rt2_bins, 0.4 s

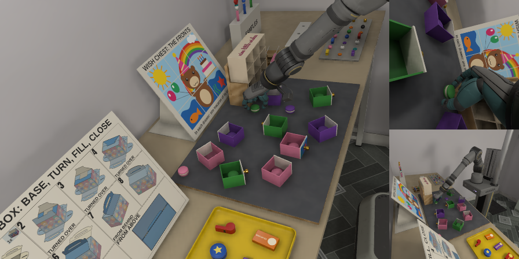R 594 73 26, 9 -33 -94, 97 26 0, 23, tips 13 14 105, 13 64 105, 5 36 62. Base. Camera 311 948 677, 41 -68 -61, -91 -38 -19

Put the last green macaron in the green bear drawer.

0 128 128 128 128 128 128 215 128 132 128 128 126 128 128 128 128 128 128 128
